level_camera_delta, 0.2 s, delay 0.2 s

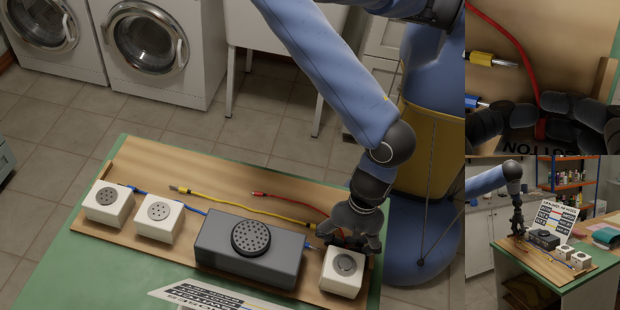R 274 967 516, 0 100 -1, 98 0 -21, 3, tips 0 -15 158, 15 6 160, -15 13 159. Base. Camera 1858, 0 77 64, 100 -1 0

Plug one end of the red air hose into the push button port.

R499500494500500500497t500515491i500488492m500488493 B500500500
